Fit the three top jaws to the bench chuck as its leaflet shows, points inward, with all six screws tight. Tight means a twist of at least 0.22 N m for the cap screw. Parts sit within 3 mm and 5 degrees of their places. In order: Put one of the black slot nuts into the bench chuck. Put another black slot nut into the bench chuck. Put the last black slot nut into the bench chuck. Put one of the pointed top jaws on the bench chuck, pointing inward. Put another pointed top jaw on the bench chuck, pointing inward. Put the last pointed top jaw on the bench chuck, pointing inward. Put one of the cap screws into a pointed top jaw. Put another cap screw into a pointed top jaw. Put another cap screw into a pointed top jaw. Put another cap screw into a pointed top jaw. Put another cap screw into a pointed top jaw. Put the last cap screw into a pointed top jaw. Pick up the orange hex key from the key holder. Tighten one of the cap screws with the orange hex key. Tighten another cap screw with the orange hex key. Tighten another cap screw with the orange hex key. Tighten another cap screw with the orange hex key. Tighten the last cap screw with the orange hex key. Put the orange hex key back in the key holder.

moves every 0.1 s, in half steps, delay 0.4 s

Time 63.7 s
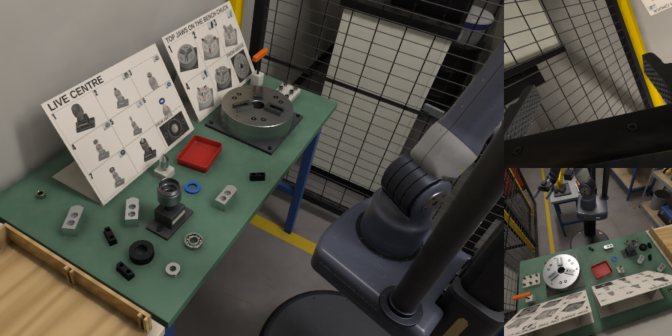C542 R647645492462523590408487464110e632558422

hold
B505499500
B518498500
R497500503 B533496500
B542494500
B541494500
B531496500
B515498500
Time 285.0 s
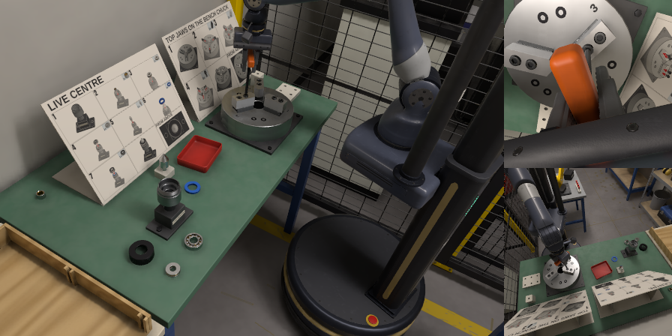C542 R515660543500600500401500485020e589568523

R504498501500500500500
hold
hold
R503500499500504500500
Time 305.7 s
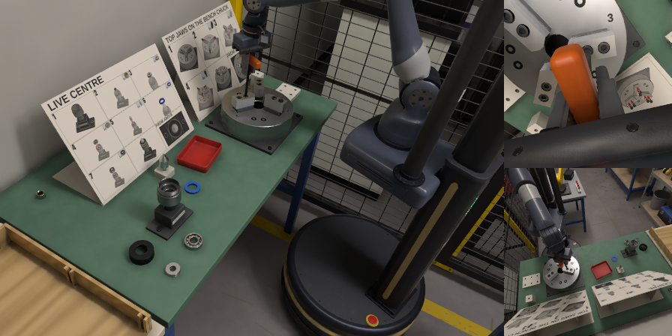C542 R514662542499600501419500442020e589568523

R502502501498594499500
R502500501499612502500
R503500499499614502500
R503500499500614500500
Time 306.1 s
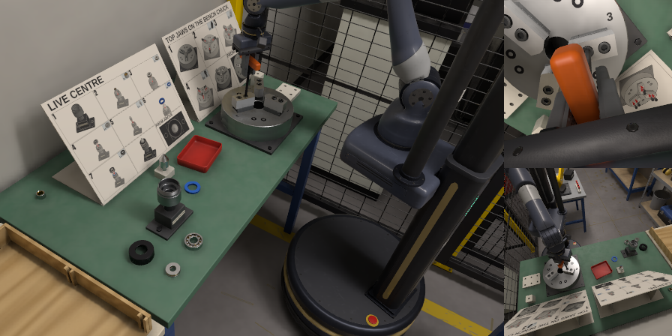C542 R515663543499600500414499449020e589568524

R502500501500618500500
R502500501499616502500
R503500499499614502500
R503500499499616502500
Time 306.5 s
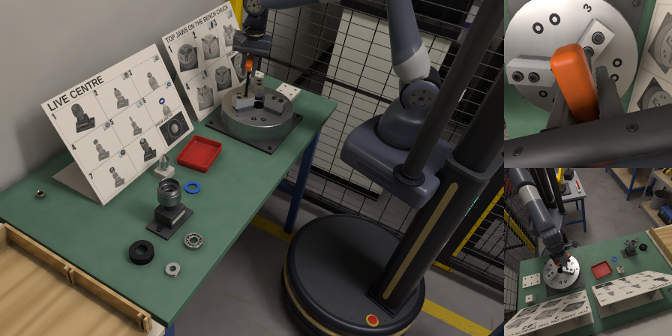C542 R515663543499600501403499524020e588569524

R503500499499618502500
R502500501497616501500
R500500500497616501500
R500500500500616500500
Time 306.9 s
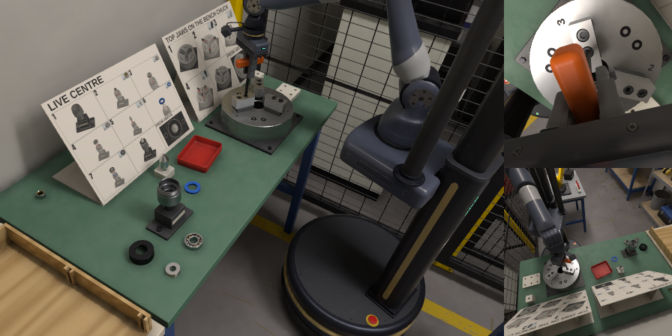C542 R515664543500600501457499590020e588569524

R501500498500614500500
R503500499499616502500
R502500501499616502500
R500498500499616502500
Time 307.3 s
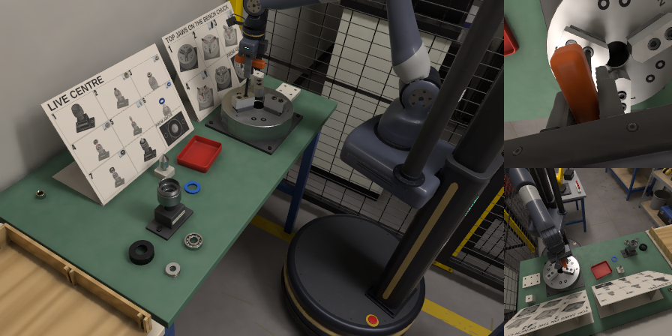C542 R515664542500600500544500590020e588569524

R500498500500616500500
R500498500500614500500
R502498501499616502500
R502498501499616502500
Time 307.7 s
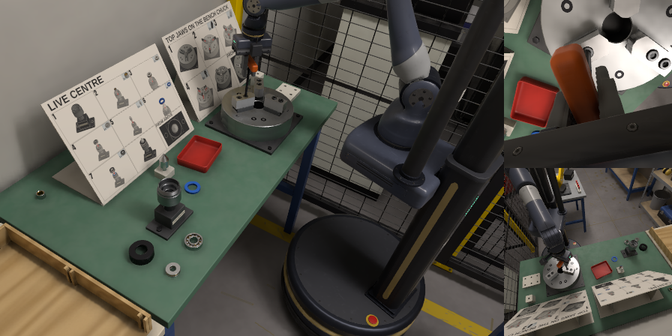C542 R515664542500600500597500524020e588569524

R502498501499616502500
R502498501500614500500
R502498501500608500500
R502498501499566502500
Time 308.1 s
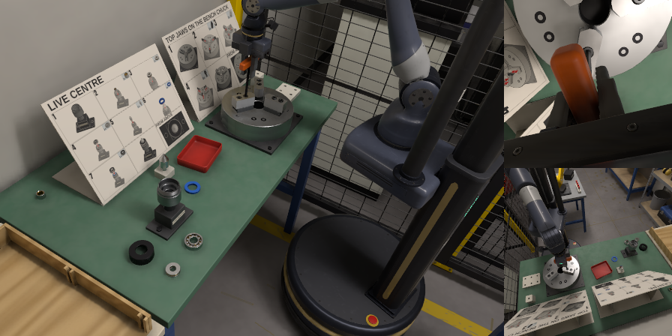C542 R514664542500600500579500439020e588569524

R502498501499522502500
hold
hold
R503490499500484500500
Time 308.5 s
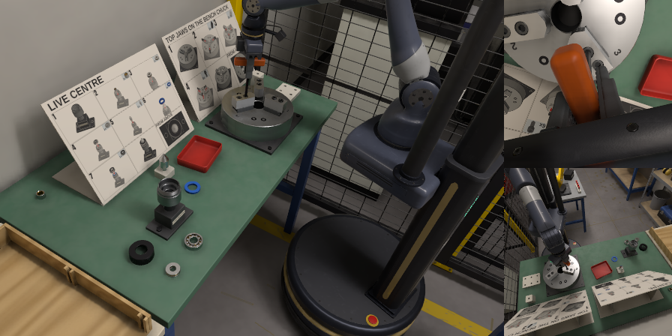C542 R514664542500600500505500400020e588569524

R503484499500464500500
R503486499499432502500
R502494501499400502500
R504498501500390500500
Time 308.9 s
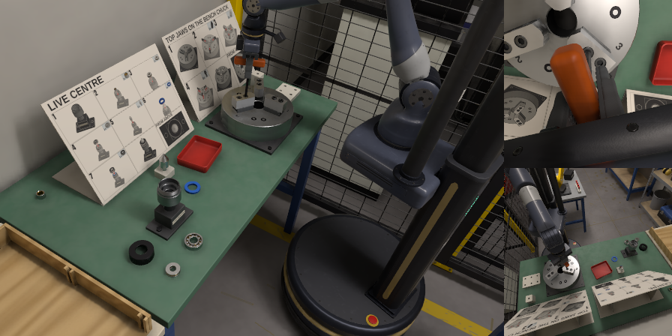C542 R514664542500600500496500400020e588569524

R504500499500388500500
R504498499500386500500
R504498501500386500500
R502498501500386500500
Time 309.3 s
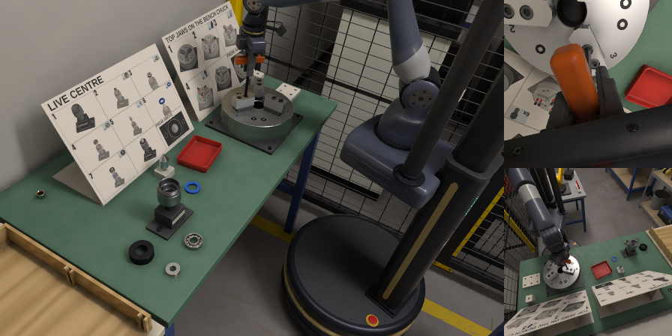C542 R514662542499600500545500411020e589568523

R502498501500388500500
R504498499500386500500
R504498501500384500500
R504498501500386500500
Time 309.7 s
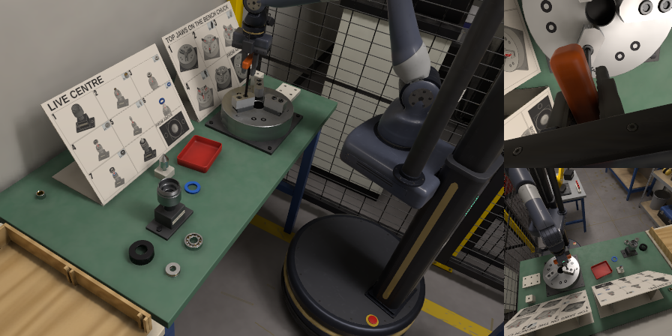C542 R515662542499600500597501477020e589568523

R504498501500386500500
R504498501500388500500
R502498501499386502500
R502498501499386502500
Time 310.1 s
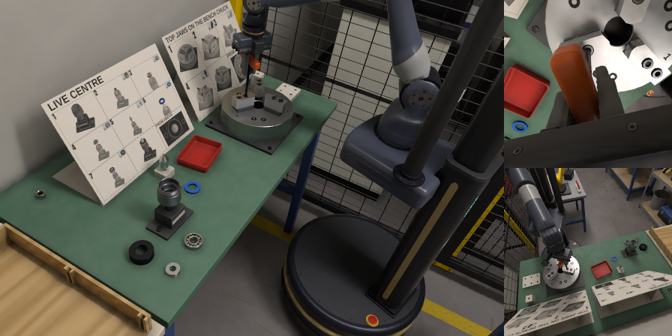C542 R515662542500600500581500559020e589568523

R504498501500386500500
R503498503502384501500
R501498503502386501500
R502496501500386500500
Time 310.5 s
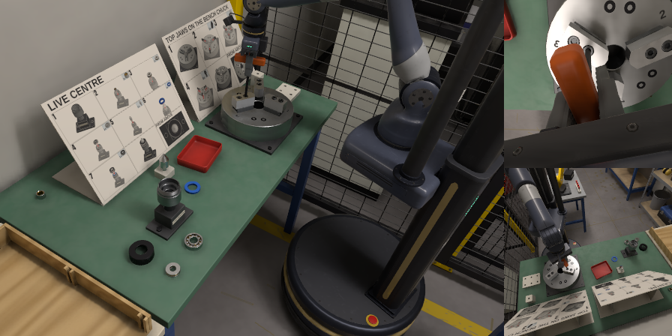C542 R515662542500600500507500600020e589568524

R502498501500388500500
R502498501500384500500
R502498501500384500500
R502498501499386502500
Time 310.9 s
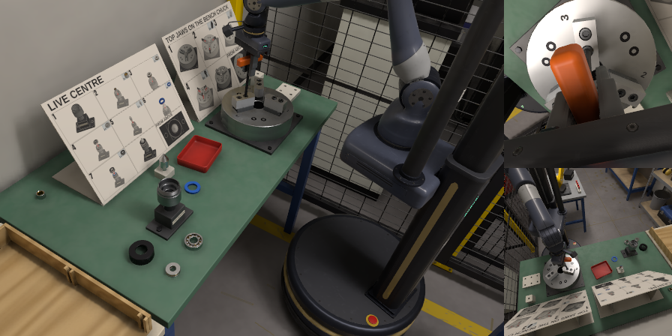C542 R515662543499600501427499569020e589568524

R502498501499392502500
R503498499500432500500
hold
R502498501
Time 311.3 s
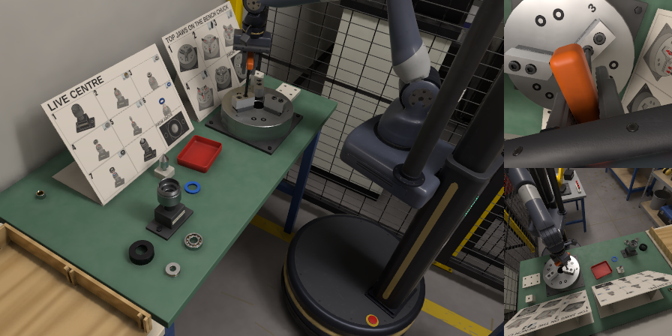C542 R515662543500600500401500490020e589568524

hold
hold
hold
R504502501499504502500
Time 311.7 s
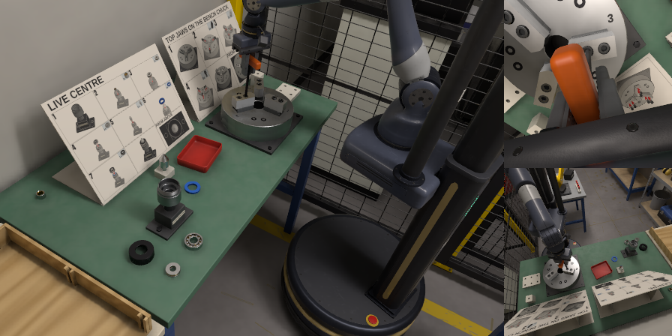C542 R514662542500600500419500442020e589568524

R504506501499508502500
R502508501500518500500
R502506501500554500500
R502502501500592500500
R502498501500608500500
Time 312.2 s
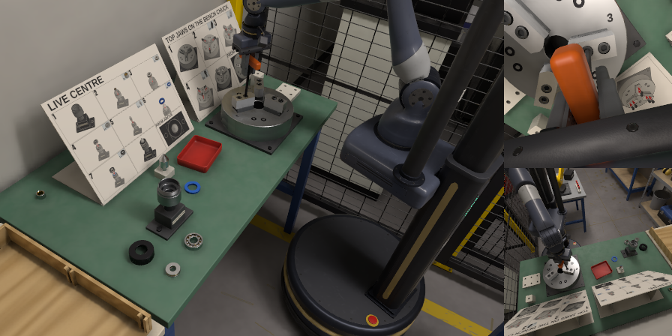C542 R515663543499600500417499444020e589568524

R502498501500612500500
R502498501500612500500
R502498501499614502500
R503498499501614503500
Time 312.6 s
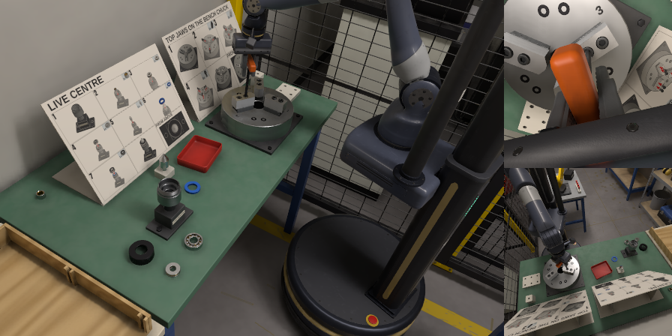C542 R515664543500600500400500490020e588569524

R503498499502614501500
R502498501500614500500
R502498501499614502500
R502498501499612502500
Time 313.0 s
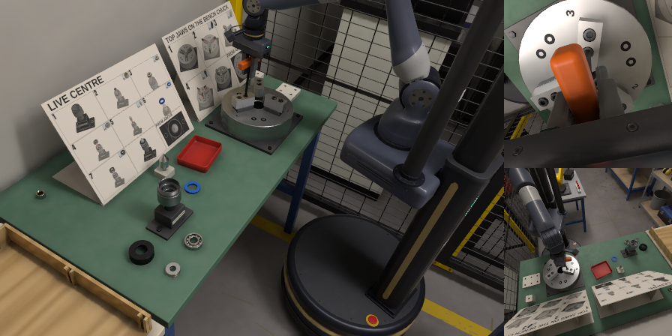C542 R515664543500600500427500569020e588569524

R502498501499614502500
R502498501499612502500
R502498501500612500500
R500498500500612500500
